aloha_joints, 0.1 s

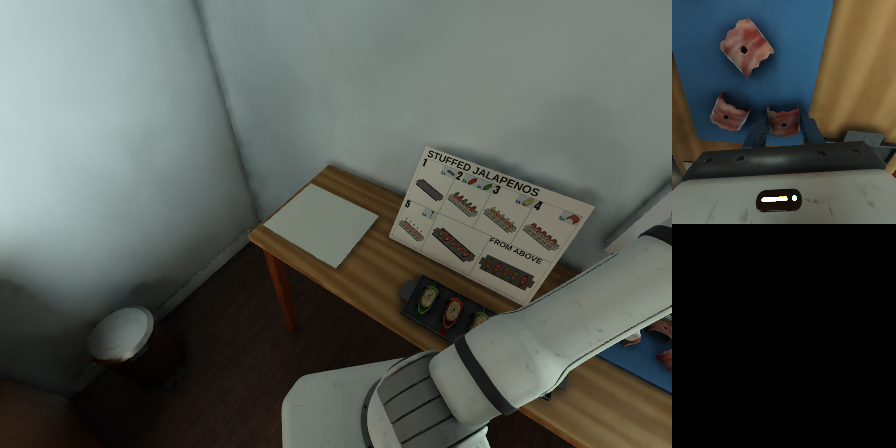R joints 77 45 103 0 32 46, 182 -523 848, 0 0 -100, -84 55 0, 43. Torso joints 539. Base. Head -9 48. Camera 1 137 1568, 65 -11 -75, -16 -99 0
[1.343, 0.784, 1.802, 0.005, 0.554, 0.803, 0.39, 0.539, 0.000, 0.000, 0.000, -0.160, 0.846]

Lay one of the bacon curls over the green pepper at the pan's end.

[1.340, 0.721, 1.820, 0.004, 0.600, 0.797, 0.36, 0.540, 0.000, 0.000, 0.000, -0.160, 0.846]
